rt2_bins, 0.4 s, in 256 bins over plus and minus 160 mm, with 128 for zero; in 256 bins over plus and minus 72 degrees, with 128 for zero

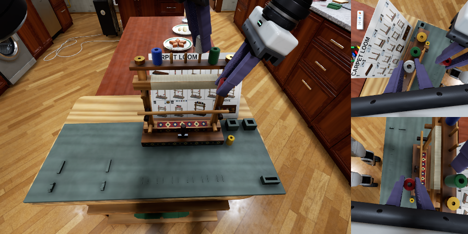R 481 -119 351, 3 39 -92, 100 -6 1, 27. L 580 -70 415, 16 -26 -95, -85 -53 0, 28. Base. Head 0 49. Camera 148 0 613, 66 0 -75, 0 -100 0

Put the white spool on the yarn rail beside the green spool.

0 128 128 128 128 128 128 222 129 127 121 128 128 128 221 128 128 128 128 128
